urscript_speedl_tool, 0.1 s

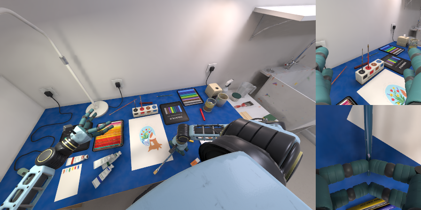R 129 707 242, 0 100 0, -70 0 72, 0, tips 19 -6 108, 19 7 108, -19 6 108, -19 -6 108. L -285 445 295, 55 0 83, 83 0 -55, 112, tips 19 66 131, 19 -66 131, -19 -66 131, -19 66 131. Base. Head -34 49. Camera 720, 0 75 66, 100 0 0

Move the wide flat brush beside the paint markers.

speedl(in_tool([-0.025, 0.000, -0.007, 0.00, 0.00, 0.00]), a=5) # right
rq_move(255) # right
set_thumb([0.000, 0.000, 0.000]) # right
set_index([0.000, 0.000, 0.000]) # right
set_middle([0.000, 0.000, 0.000]) # right
set_ring([0.000, 0.000, 0.000]) # right
speedl(in_tool([0.000, 0.000, 0.000, 0.00, 0.00, 0.00]), a=5) # left
rq_move(0) # left
set_thumb([0.000, 0.000, 0.000]) # left
set_index([0.000, 0.000, 0.000]) # left
set_middle([0.000, 0.000, 0.000]) # left
set_ring([0.000, 0.000, 0.000]) # left
set_base([0.000, 0.000, 0.00])
set_head([0.00, 0.00])
